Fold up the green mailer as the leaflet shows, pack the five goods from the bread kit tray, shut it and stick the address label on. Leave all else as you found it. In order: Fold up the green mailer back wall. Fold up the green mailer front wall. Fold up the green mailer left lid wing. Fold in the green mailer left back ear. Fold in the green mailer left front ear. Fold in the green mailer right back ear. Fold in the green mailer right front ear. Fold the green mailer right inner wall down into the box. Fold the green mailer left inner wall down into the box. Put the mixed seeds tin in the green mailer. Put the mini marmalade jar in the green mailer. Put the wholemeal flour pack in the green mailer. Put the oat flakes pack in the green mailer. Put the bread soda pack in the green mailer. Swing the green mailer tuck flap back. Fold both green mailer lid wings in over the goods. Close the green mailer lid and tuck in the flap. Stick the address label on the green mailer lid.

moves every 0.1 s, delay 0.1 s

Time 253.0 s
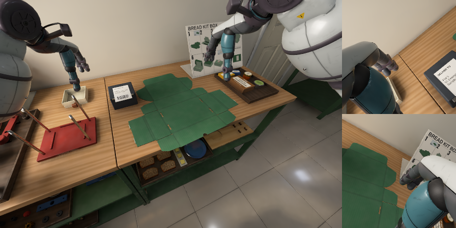C546 R539556365500600500477500597119t521487652i530630654m506630655e637563308 L408569370500600500523500403119t521513652i530370654m506370654e365588271

hold
B499499500
B497496501
B495492502
B492488504
B489484505
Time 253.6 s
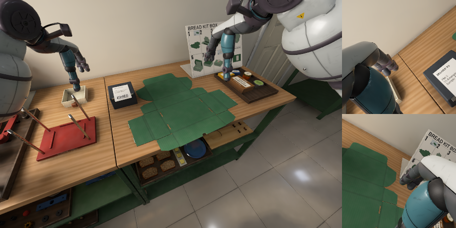C546 R539556365500600500477500597119t521487652i530630654m506630655e638563308 L408569370500600500523500403119t521513652i530370654m506370654e366588270

B486479506
B484475507
B482472508
B480470508
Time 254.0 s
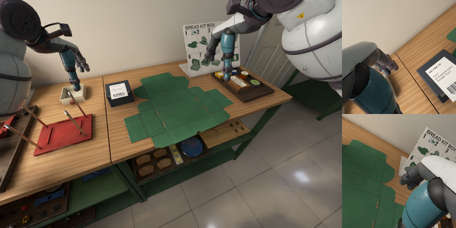C546 R539556365500600500477500597119t521487652i530630654m506630655e638563308 L408569370500600500523500403119t521513652i530370654m506370654e365588271

B478467509
B476464510
B475462511
B474460511
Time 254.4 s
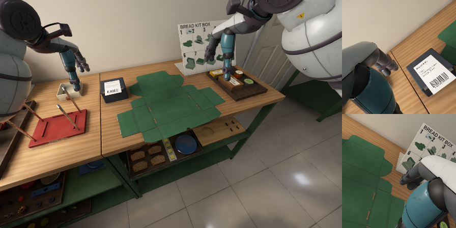C546 R539556365500600500477500597119t521487652i530630654m506630655e638563308 L408569370500600500523500403119t521513652i530370654m506370654e365588271

B474459511
B473458512
B472458512
B472458512
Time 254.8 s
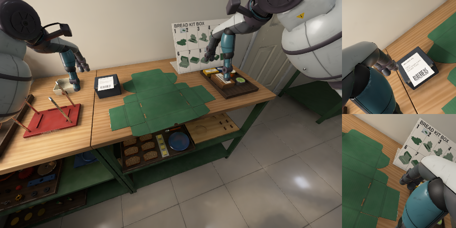C546 R539556365500600500477500597119t521487652i530630654m506630655e639563308 L408569370500600500523500403119t521513652i530370654m506370654e367588269

B473459512
B474459511
B474461511
B475462510
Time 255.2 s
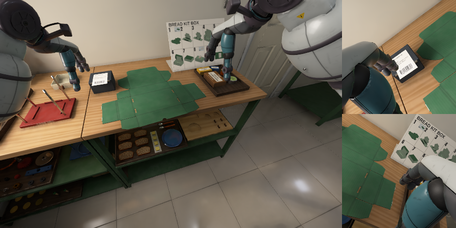C546 R539556365500600500477500597119t521487652i530630654m506630655e639563308 L408569370500600500523500403119t521513652i530370654m506370654e367588269

B477465510
B478467509
B480470509
B482473508
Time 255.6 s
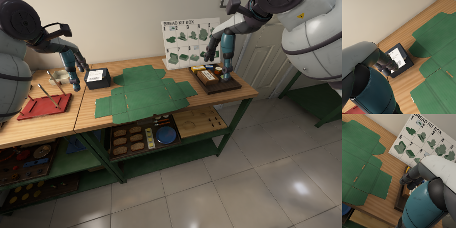C546 R539556365500600500477500597119t521487652i530630654m506630655e638563308 L408569370500600500523500403119t521513652i530370654m506370654e366588270

B485477507
B487481505
B490485504
B492488503
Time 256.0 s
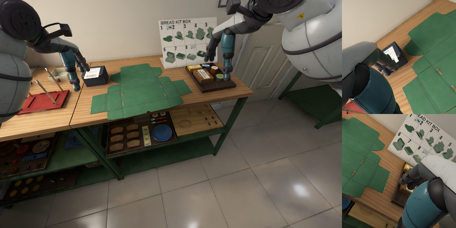C546 R539556365500600500477500597119t521487652i530630654m506630655e638563308 L408569370500600500523500403119t521513652i530370654m506370654e365588270

B495492502
hold
hold
hold
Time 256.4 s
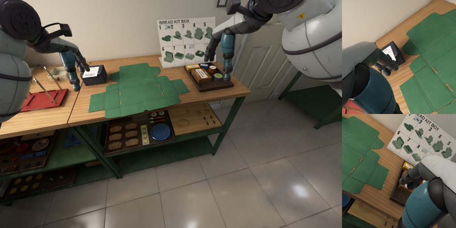C546 R539556365500600500477500597119t521487652i530630654m506630655e637563309 L408569370500600500523500403119t521513652i530370654m506370654e364588271

hold
hold
hold
hold
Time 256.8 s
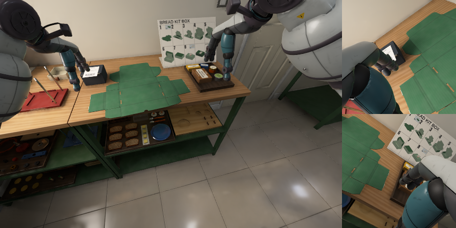C546 R539556365500600500477500597119t521487652i530630654m506630655e637563308 L408569370500600500523500403119t521513652i530370654m506370654e365588271

hold
hold
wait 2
R498501500500501502500
R496501500499502503500
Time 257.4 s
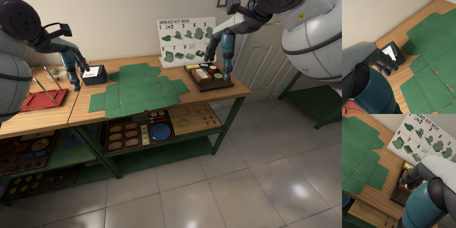C546 R539556365500600500477500597119t521487652i530630654m506630655e637563308 L408569370500600500523500403119t521513652i530370654m506370654e365588271

R495502500499503504500e501500499
R494502500498503505500
R493503499498504507500e504500496
R492503499498505508500
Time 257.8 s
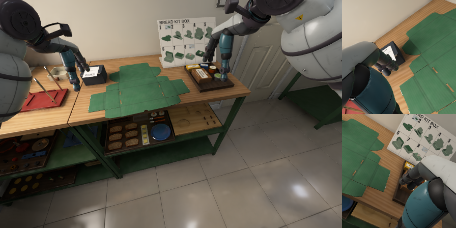C546 R537556365494600498481500598119t521487652i530630654m506630655e638564308 L408569370500600500523500403119t521513652i530370654m506370654e365588271

R491504499498506509500e504500495
R489504499497506511500
R488504498496507512500e505500495
R487504498495508513500e505500495
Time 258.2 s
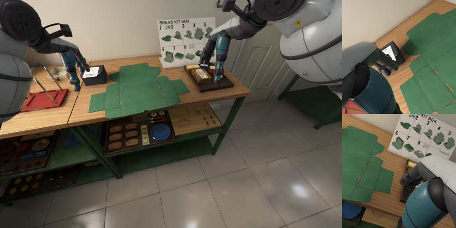C546 R532558364480598496489502599119t521487652i530630654m506630655e639565306 L408570370500600500523500403119t521513652i530370654m506370654e365588271

R486504498494509514500e505500495
R485503498494510515500e505501494
R485504498493511516500e505502493
R484503498492511517500e505502493
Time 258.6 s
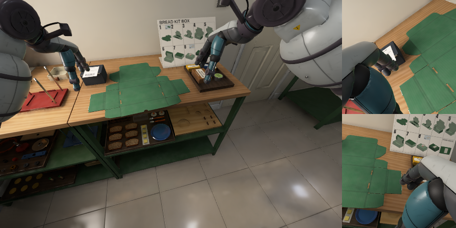C546 R526559363461592492501509600119t521487652i530630654m506630655e641565304 L408569370500600500523500403119t521513652i530370654m506370654e365588271

R484503497490512518500e506502493
R484503497489512519500e506502493
R484502497488513519500e507501492
R485501497487514520500e506501491
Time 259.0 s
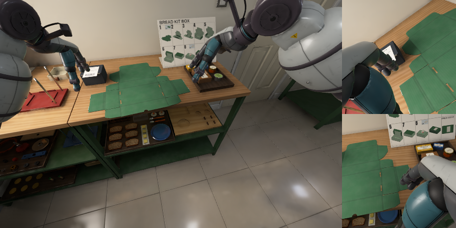C546 R519559362441580489512522597119t521487652i530630654m506630655e642565302 L408569370500600500523500403119t521513652i530370654m506370654e365588271

R485500497486515521500e507501491
R486500497484515521500e507502491
R487500497482515521500e507501491
R488499498481516522500e507500490
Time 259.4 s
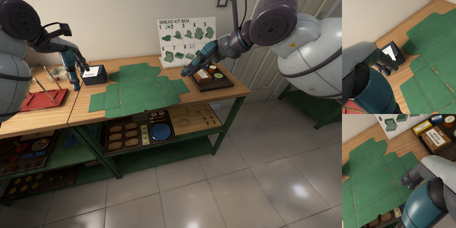C546 R511558361417554490522549584119t521487652i530630654m506630655e645566298 L408569370500600500523500403119t521513652i530370654m506370654e365587271

R489500498480517522500e507501490
R490500498479517522500e507501491
R491499499477517522500e507499491
R493501500475516522500e507500490
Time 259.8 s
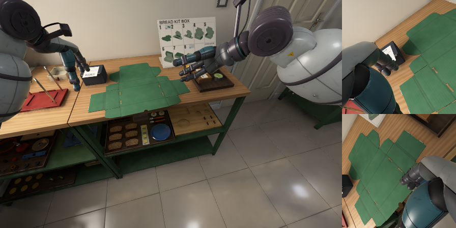C546 R506557361403525500520576561119t521486652i530630654m506630655e648566295 L408569370500600500523500403119t521513652i530370654m506370654e365588271

R495500500474516522500e506499490
R496502500473517521500e507499490
R497503500472517521500
R498503500471516521500e507499490
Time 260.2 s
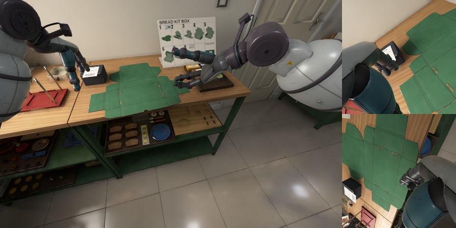C546 R504556361401501516506595531119t521486652i530630654m506630655e650566292 L408569370500600500523500403119t521513652i530370654m506370654e365588271

R499505500469515521500
R501504500469515521500e508496490
R502506500468515521500
R502506499468515520500e507495490
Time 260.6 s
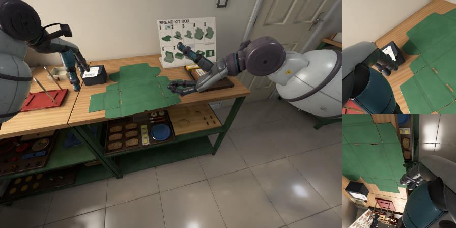C546 R504557363412483544475596486119t521486652i530630654m506630654e653566287 L408569370500600500523500403119t521513652i530370654m506370654e365588271

R502508499467514520500
R503508499467513520500e507495491
R503509498467512520500
R503507498468511520500
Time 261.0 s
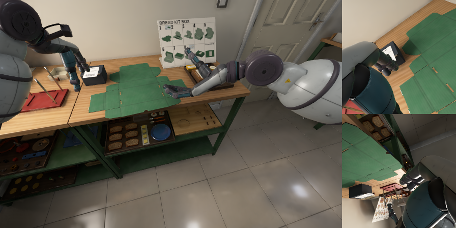C546 R505560363426485565448575458119t521486652i530630654m506630654e655565284 L408570370500600500523500403119t521513652i530370654m506370654e365588271

R503508497467510520500
R503509497467510519500
R503508497468510519500
R503507496469509519500
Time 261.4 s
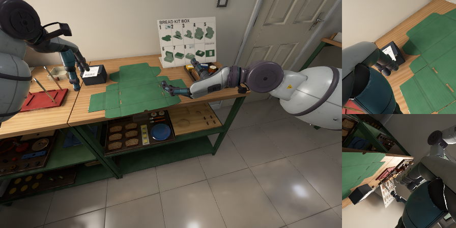C546 R507564363441503580423527442119t521486652i530630654m506630654e657563280 L408569370500600500523500403119t521513652i530370654m506370654e365588271

R503507496470508519500
R503506496471507518500
R502505496471507518500
R502504497472507518500
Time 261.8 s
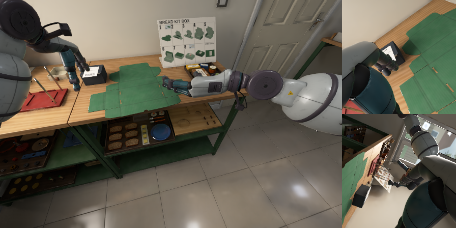C546 R509567362446521582416488448119t521486652i530630654m506630654e659562278 L408569370500600500523500403119t521513652i530370654m506370654e365588271

R502503497474506518500
R503503497475506517500
R503502498476505516500
R503500499478505516500e502499495
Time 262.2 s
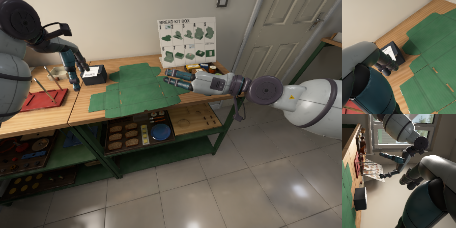C546 R510570360446539574421447471119t521486652i530630654m506630654e661559275 L408569370500600500523500403119t521513652i530370654m506370654e365588271

R503502499479505515500
R504501499481505515500
R504501499482504514500
R503501499483503513500e502502496
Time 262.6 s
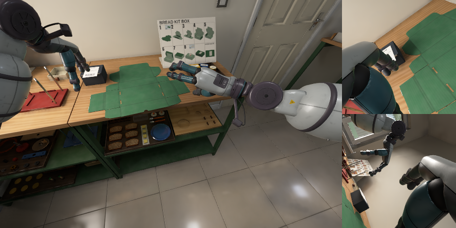C546 R511570359442547567431428491119t521486652i530630654m506630654e662558274 L408569370500600500523500403119t521513652i530370654m506370654e365588271

R504499500485503512500
R504499501487503511500e502495497
R503500500488503510500
R503499501490503509500
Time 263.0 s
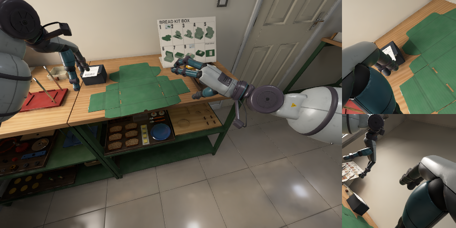C546 R513570359436550557446417513119t521486652i530630654m506630654e662558272 L408569370500600500523500403119t521513652i530370654m506370654e365588271

R503501500490502508500
R503500501492502507500
R503500500494501506500
R502500500496501504500
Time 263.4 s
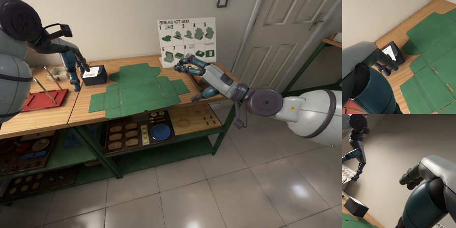C546 R514571359432551553455414525119t521486652i530630654m506630654e663558271 L408570370500600500523500403119t521513652i530370654m506370654e365588271

R501500500497501503500e501496501
hold
hold
R500499500499500500500
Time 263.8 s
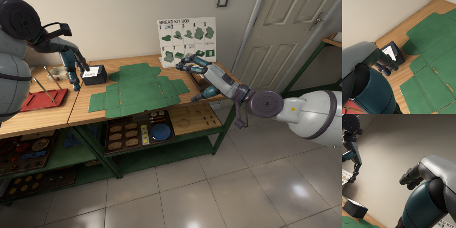C546 R514570359430550552460413529119t521486652i530630654m506630654e663556271 L408569370500600500523500403119t521513652i530370654m506370654e365587271

hold
hold
hold
hold
L504502503499503500500
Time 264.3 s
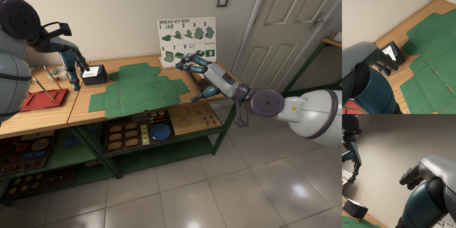C546 R514570359430550551460413530119t521486652i530630654m506630654e663556271 L408569370500600500523500403119t521513652i530370654m506370654e365587271

L510506509497508500500e502495505
L518511516496513501500e503490509
L524516522494518501500e504486513
L531520527493523500500e506485518
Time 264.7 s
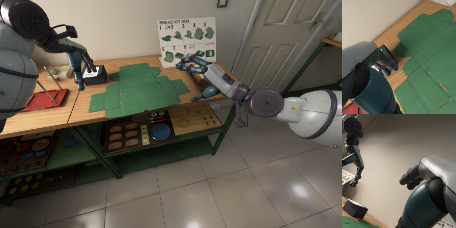C546 R514570359430550551460413530119t521486652i530630654m506630654e663557271 L414573375498600494506494400119t521514652i530370654m506370654e366585275

L535523531493527499500e508481521
L537524533494529498500e509478522
L536524534495530497500e509474523
L534525534496529496500e510472523
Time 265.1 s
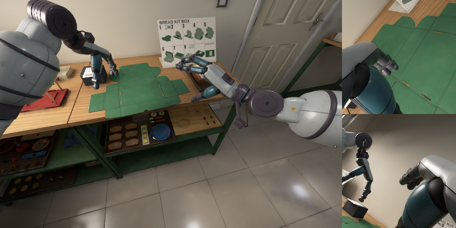C546 R514570359430550551460413530119t521486652i530630654m506630654e663556271 L427581386495599486473485405119t521514652i530370654m506370654e369578281

L529524536498527495500e510470523
L523520537500524494500e511468521
L514517537502520494500e510468519
L507512537505516494500e510468517
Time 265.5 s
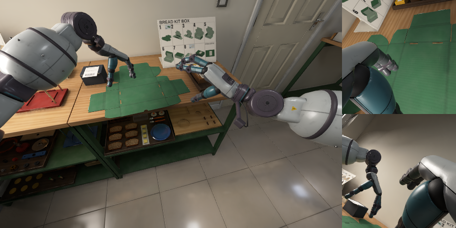C546 R514570359430550551460413530119t521486652i530630654m506630654e663556271 L438591401496599484438485423119t521514652i530370654m506370654e375562293

L499509537507513495500e509471514
R500500500 L494504536508509496500e508472512
L490501532508506497500e507475510
L488498527508504498500e505479507
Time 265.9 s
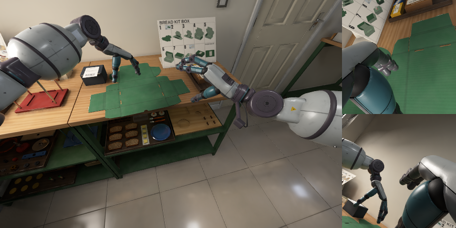C546 R514571359430550551460413530119t521486652i530630654m506630654e663556271 L437594416499600493427495432119t521514652i530370654m506370654e379551299

L489496521507503499500e503484505
L492497514
L495499507503500500500
L498498503502500500500
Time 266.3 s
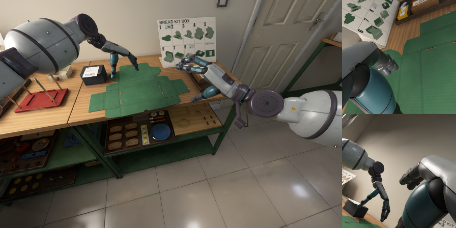C546 R514570359430550551460413530119t521486652i530630654m506630654e663556271 L434592422500600499425500434119t521514652i530370654m506370654e381547301

hold
hold
hold
L500501500
Lt500499500i500501500m500502500
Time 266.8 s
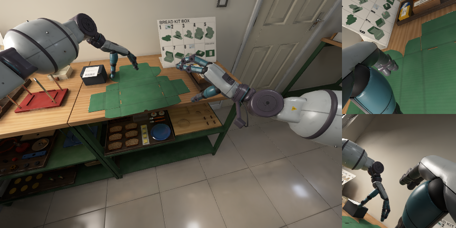C546 R514570359430550551460413530119t521486652i530630654m506630654e663556271 L433592422500600500425500434119t521514652i530370654m506370654e381547300

R499502498501501500500 L500502500t500498501m500501500
R498504497501501501500 L501503500t500490503i500506502m500504501
R494509493501502501500 L501506501500501500500t500494501i500504501m500503500e502499501
R491513491502502502500 L502506502t500492501i500507501m500506500
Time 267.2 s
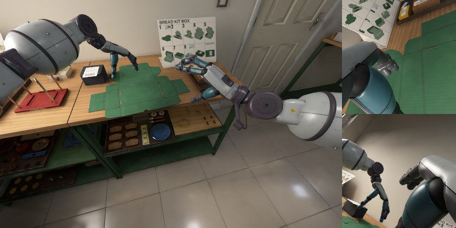C546 R514571358430549552461413529119t521486652i530630654m506630654e663557271 L434593423500600500425500434115t521509653i530373655m506372655e381547301

R489517488502503502500 L501506502500501500500t500498500i500507500m500507500
R489520486502503503500 L500507501t500497500i500505499m500509500
R489521485502504503500 L500507501500501500500t500495500i500502498m500511500
R489521484503504503500 L501507501t500494499i500504499m500511500
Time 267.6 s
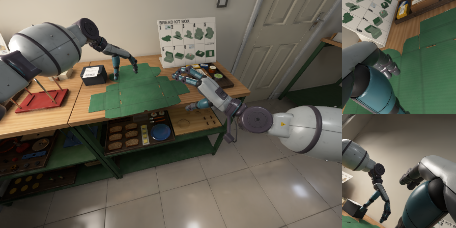C546 R509579352431545557466411528119t521486652i530630654m506630654e661566272 L434596423500600500424500435098t522502655i530384655m506383655e382549301

R488521484503504502500 L502507501500501500500t500494499i500506500m500511500
R488521484503504502500 L502506501500501500500t500493500i500509500m500505500
R488521485503504503500 L501506501t500491500i500510500m500505500
R488522485503503503500 L501506501500501500500t500490500i500509500m500506500
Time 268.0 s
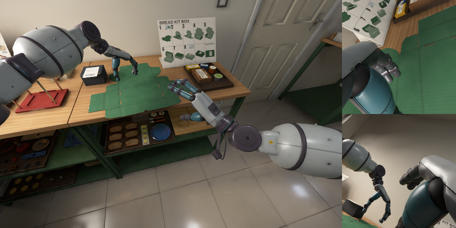C546 R505586347433540562470409527119t521486652i530630654m506630654e658574272 L434599424500600500423500436083t522495654i530391655m506392655e383550302

R488523485502503503500 L501506501t500492500i500509500m500509500
R488522485502504502500e488529497 L501506501500501500500t500491500i500510500m500511500
R489521486502504502500 L501507502500501500500t500491500i500511500m500511500
R488519487503504503500 L501507502t500491500i500505500m500511500
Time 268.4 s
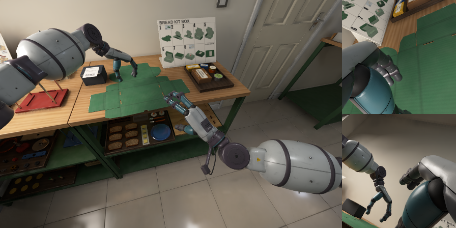C546 R500595341435536567475407525119t521486652i530630654m506630654e653587270 L435601424500600500422500437061t522484654i530403655m506403655e384551302

R487519486503504503500 L501507502500501500500t500491500i500505500m500511500
R486520484503504503500 L500506501t500490500i500506500m500506500
R487521484502503502500 L500506501500501500500t500489499i500510499m500506499
R488521485502503502500e485526492 L500506501t500489499m500507499
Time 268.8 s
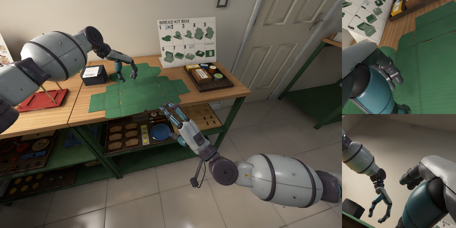C546 R495602336438530572480405522119t521486652i530630654m506630654e647599267 L435604425500600500421500438040t522473654i529411655m506414655e385553303

R489519488502503502500 L501507501500501500500t500489500i500508500m500509500
R490516490502503502500 L501507501t500490500i500508500m500510500
R493511493 L501507501500501500500t500491500i500510500m500504500
R496507495501501501500 L500505500t500496500i500506500m500505500
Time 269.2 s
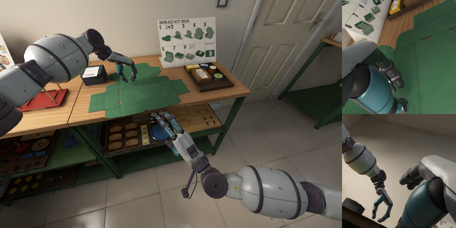C546 R491609331440526575483403520119t521486652i530630654m506630654e642609264 L435606425500600500421500439017t522460653i529422655m506424654e386554303

R498504498 Lt499496500i500505500m500504500
R499502499 Lt500497499i500503499m500502500
Lt501487496i500509497m500504498
Lt500500499i500501500m499500500
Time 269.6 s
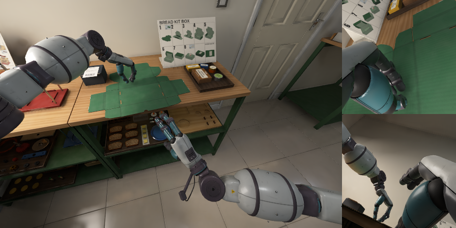C546 R490611330440525576484403520119t521486652i530630654m506630654e640612263 L435607425500600500420500439003t522453652i529430654m506428654e386555303

Lt500495498i500504499m500502499
Lt501491497i500506498m500504499
Lt502485495i500510496m501505498
L500501500t501488496i500507497
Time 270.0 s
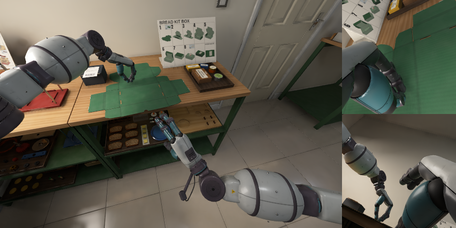C546 R490611330440525576484403520119t521486652i530630654m506630654e640612263 L435607425500600500420500439000t522447650i530433653m506432653e386555303

L500503500t499508503i500496502m500497502
L501504500
L501504500
L501503500i500499500
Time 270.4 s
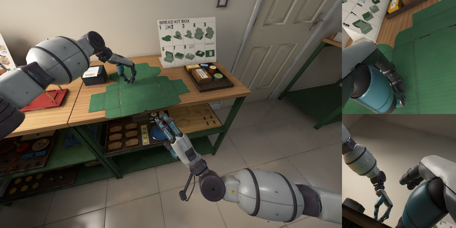C546 R490611330440525576484403520119t521486652i530630654m506630654e640612263 L435609425500600500420500439002t521453653i530430655m506430654e386555303

L501504500
L500503500
L499503500
L499503500
